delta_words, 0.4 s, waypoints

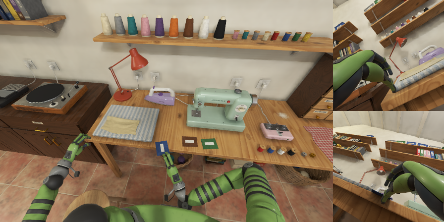R -6 776 392, -36 22 91, -7 -98 21, 33, tips 15 17 147, 23 64 144, 6 65 144. L -489 726 474, 16 50 85, -9 87 -49, 32, tips 15 -17 147, 23 -64 144, 6 -64 143. Camera 787, 0 70 72, 100 0 0

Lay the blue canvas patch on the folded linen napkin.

R left 2 down 13 away 5 tipaway 3 cw 2 tipleft 1t500500500i500500500 L right 0 open 1t500500500i500499500m500500500
